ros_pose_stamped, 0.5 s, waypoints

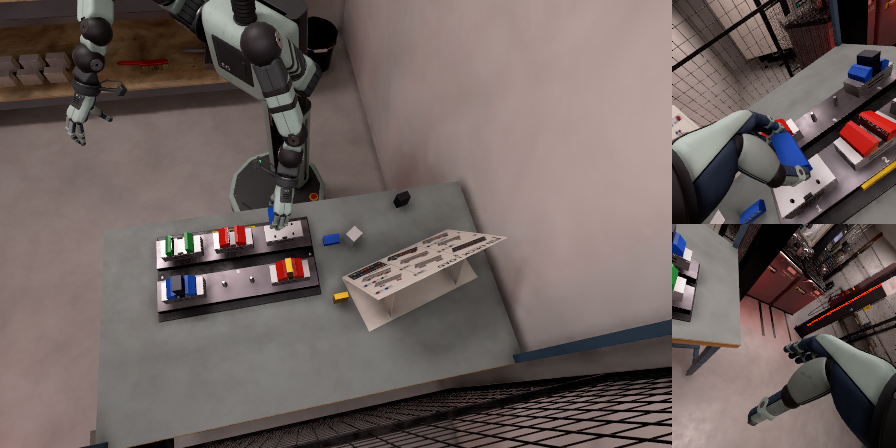R 540 -159 1178, 0 0 -100, 100 0 0, 81, tips 13 -10 103, 18 89 104, 3 90 105, -11 90 102. L 422 365 1071, 24 -24 -94, -71 -70 0, 50, tips 13 -9 105, 17 -72 105, 3 -72 105, -10 -65 102. Base. Camera 778 733 2129, -38 -17 -91, -56 82 8
right_pose: {position: {x: 0.5398, y: -0.1589, z: 1.1776}, orientation: {x: -0.707, y: -0.707, z: 0.001, w: 0.001}}
right_gripper: {position: 0.0806}
right_thumb: {thumb_x: 0.0125, thumb_y: -0.0104, thumb_z: 0.1033}
right_index: {index_x: 0.0178, index_y: 0.0890, index_z: 0.1043}
right_middle: {middle_x: 0.0033, middle_y: 0.0896, middle_z: 0.1053}
right_ring: {ring_x: -0.0105, ring_y: 0.0899, ring_z: 0.1022}
left_pose: {position: {x: 0.4222, y: 0.3654, z: 1.0708}, orientation: {x: 0.909, y: -0.379, z: 0.162, w: 0.066}}
left_gripper: {position: 0.0502}
left_thumb: {thumb_x: 0.0130, thumb_y: -0.0088, thumb_z: 0.1045}
left_index: {index_x: 0.0170, index_y: -0.0715, index_z: 0.1054}
left_middle: {middle_x: 0.0030, middle_y: -0.0718, middle_z: 0.1053}
left_ring: {ring_x: -0.0101, ring_y: -0.0648, ring_z: 0.1024}
base: {forward: 0.0000, left: 0.0000, turn_left: 0.000}

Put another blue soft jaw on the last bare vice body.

right_pose: {position: {x: 0.5388, y: -0.1593, z: 1.1782}, orientation: {x: -0.707, y: -0.707, z: 0.001, w: 0.001}}
left_pose: {position: {x: 0.4228, y: 0.3667, z: 1.0080}, orientation: {x: 0.910, y: -0.375, z: 0.165, w: 0.063}}
left_gripper: {position: 0.0353}
left_thumb: {thumb_x: 0.0140, thumb_y: -0.0349, thumb_z: 0.0995}
left_index: {index_x: 0.0167, index_y: -0.0554, index_z: 0.1036}
left_middle: {middle_x: 0.0034, middle_y: -0.0608, middle_z: 0.1033}
left_ring: {ring_x: -0.0102, ring_y: -0.0655, ring_z: 0.1023}
base: {forward: 0.0000, left: 0.0002, turn_left: 0.000}
